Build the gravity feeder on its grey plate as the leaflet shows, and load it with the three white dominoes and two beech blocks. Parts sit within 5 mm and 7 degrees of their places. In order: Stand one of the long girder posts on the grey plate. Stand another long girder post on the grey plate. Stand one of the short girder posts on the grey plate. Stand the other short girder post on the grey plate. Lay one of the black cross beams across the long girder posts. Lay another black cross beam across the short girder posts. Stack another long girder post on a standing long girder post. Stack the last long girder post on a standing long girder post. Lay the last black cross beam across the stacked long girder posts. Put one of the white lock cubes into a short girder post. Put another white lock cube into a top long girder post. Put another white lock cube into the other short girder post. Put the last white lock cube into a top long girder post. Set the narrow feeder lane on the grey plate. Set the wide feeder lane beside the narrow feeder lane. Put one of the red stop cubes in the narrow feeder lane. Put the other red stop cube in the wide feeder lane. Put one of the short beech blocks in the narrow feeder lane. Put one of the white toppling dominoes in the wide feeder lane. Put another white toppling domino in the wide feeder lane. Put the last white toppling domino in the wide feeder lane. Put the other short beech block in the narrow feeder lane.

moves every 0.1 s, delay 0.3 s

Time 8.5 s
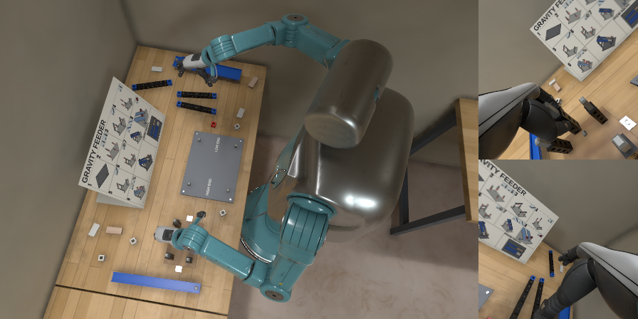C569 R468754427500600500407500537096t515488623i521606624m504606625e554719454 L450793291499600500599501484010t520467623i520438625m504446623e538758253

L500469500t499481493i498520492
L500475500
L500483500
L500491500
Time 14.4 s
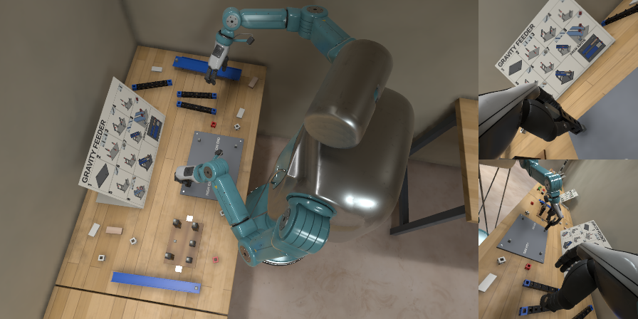C569 R489769443500600500444500417060t515509625i521584626m504584625e570717462 L461801345494600497599506487008t517467624i520438626m504449622e523762278

L500500500503498500500
L500500500
hold
hold
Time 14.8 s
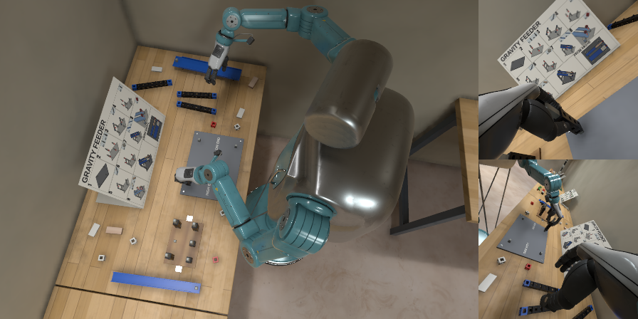C569 R489769443500600500444500417060t515509625i521584626m504584625e570717462 L461801345494600504599506492008t517467624i520438626m504449622e525762278

hold
L500501500499499500500t501479492e497499500
L499503500
L499504500499499500500e493498498
L500504500500499500500
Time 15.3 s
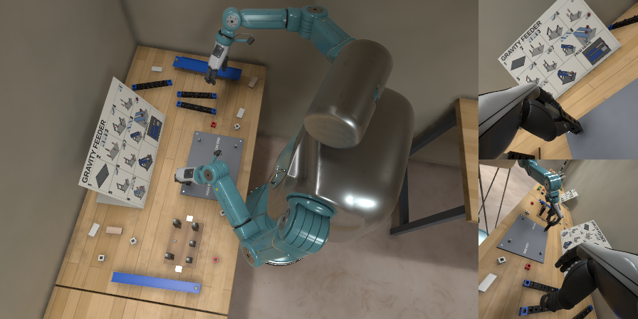C569 R489769443500600500444500417060t515509625i521584626m504584625e570717462 L462801345494600505600506493008t517467624i520438626m504449622e525762278

L500504500
L500504501
L500504501e495498498
L500504501t500480492
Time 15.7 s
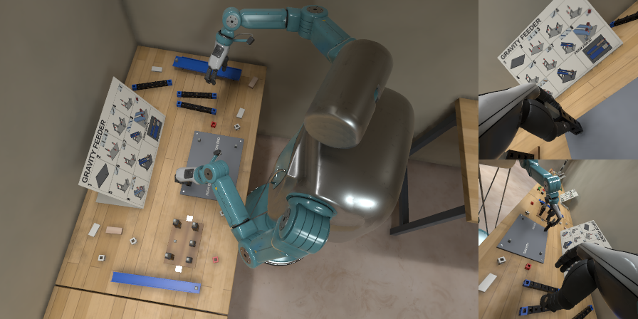C569 R489769443500600500444500417060t515509625i521584626m504584625e570717462 L461803345494600503600506494008t516467624i520438626m504449622e523761277

L500504500
L499504500
L499504500
L499505501
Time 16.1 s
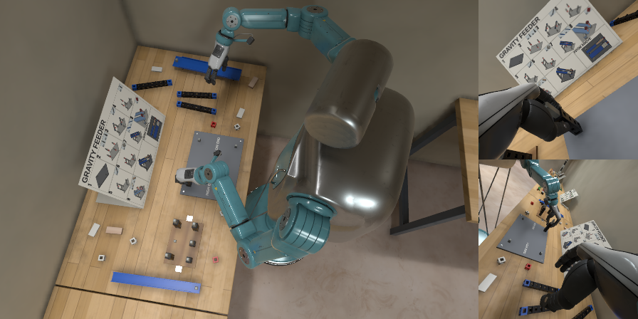C569 R489769443500600500444500417060t515509625i521584626m504584625e570717462 L461805346494600504600506494008t516467624i520438626m504449622e522761277

L500505501t501478492i499525489
L500505500t501475490i499527487m500499501
L499505500t502472489i497529486m500500501
L499505501t502470487i494529485m500502499
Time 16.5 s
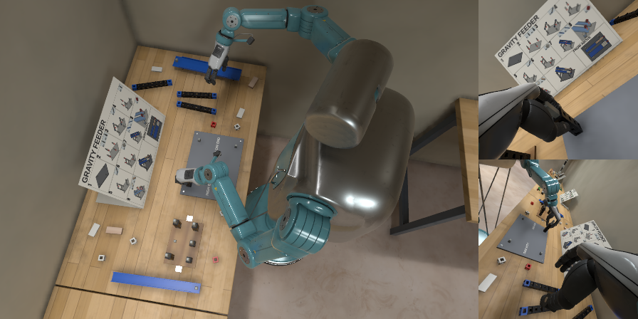C569 R489769443500600500444500417060t515509625i521584626m504584625e570717462 L461806346494600504600506495008t516467624i521439626m504449622e522761277

hold
hold
L500506499
L500507499
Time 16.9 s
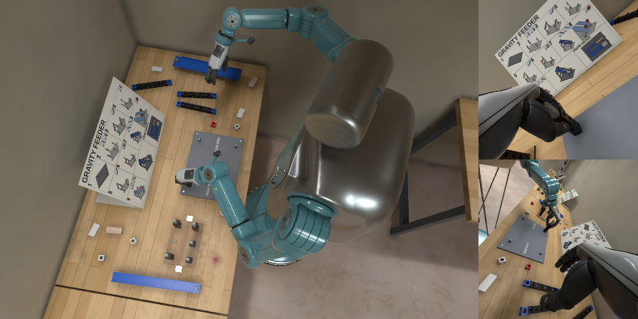C569 R489769443500600500444500417060t515509625i521584626m504584625e570717462 L461806346494600504600506495008t515467624i521439626m504449623e522761277

L501508499
hold
L501508499
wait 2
L500507499
L500506499
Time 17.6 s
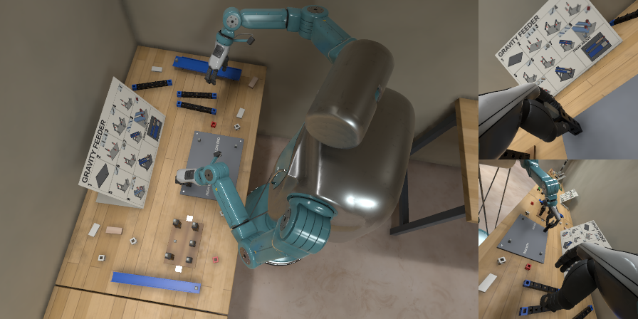C569 R489769443500600500444500417060t515509625i521584626m504584625e570717462 L461806346493600504600507495008t515467624i521439626m504448623e523761277

L500505500
L500503500
L500502501
L499501501
L499499501
L500498501
L500498501
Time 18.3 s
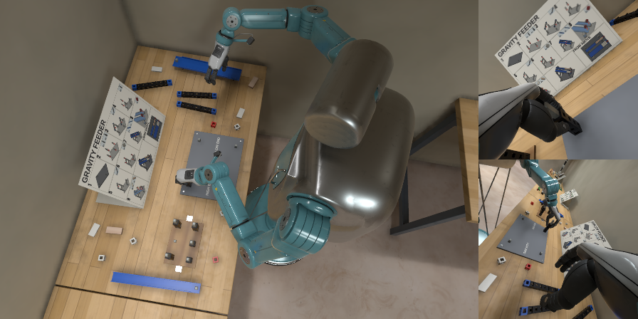C569 R489769443500600500444500417060t515509625i521584626m504584625e570717462 L461806346494600504600506495008t515467624i521439626m504448623e523761277

L500498501
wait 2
L500496501
L500495501
hold
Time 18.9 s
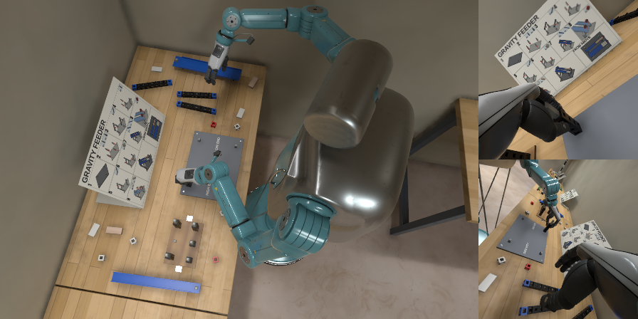C569 R489769443500600500444500417060t515509625i521584626m504584625e570717462 L461806346494600504600506495008t515467624i521439626m504448623e523761277

hold
Lt504471488
hold
hold
